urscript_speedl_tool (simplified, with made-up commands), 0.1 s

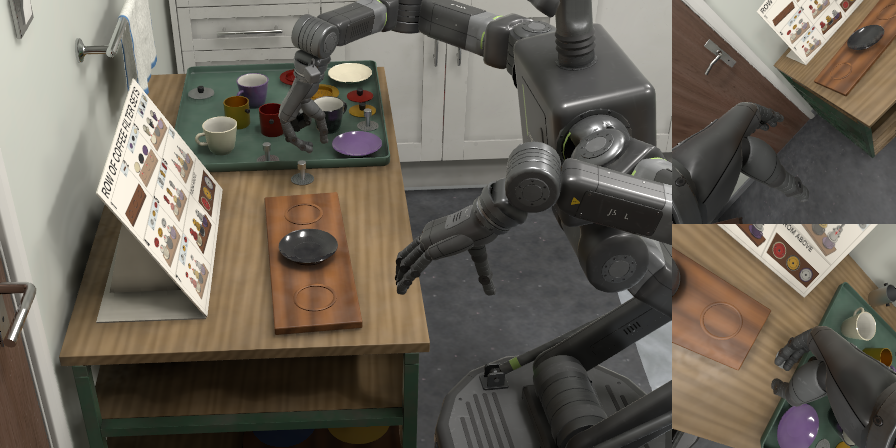R -66 987 1780, 44 90 0, -90 44 0, 19, tips 15 30 124, 24 63 125, 7 64 125, -10 40 66, -21 39 60. L 137 857 1129, 0 100 0, 97 0 -24, 96, tips 15 12 123, 21 -106 124, 4 -106 125, -13 -107 122, -28 -104 102. Base. Camera 1099, -1 56 83, 100 2 0

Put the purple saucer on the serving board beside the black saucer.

right: speedl(in_tool([-0.240, -0.045, 0.057, -0.14, -0.08, -0.15]), a=5)
right: rq_move(206)
right: set_thumb([0.000, 0.000, 0.000])
right: set_index([0.000, 0.000, 0.000])
right: set_middle([0.000, 0.000, 0.000])
right: set_ring([0.000, 0.000, 0.000])
right: set_little([0.000, 0.000, 0.000])
left: speedl(in_tool([0.004, 0.001, -0.002, 0.00, 0.00, 0.00]), a=5)
left: rq_move(0)
left: set_thumb([0.000, 0.000, 0.000])
left: set_index([0.000, 0.000, 0.000])
left: set_middle([0.000, 0.000, 0.000])
left: set_ring([0.000, 0.000, 0.000])
left: set_little([0.000, 0.000, 0.000])
set_base([0.000, 0.000, 0.00])
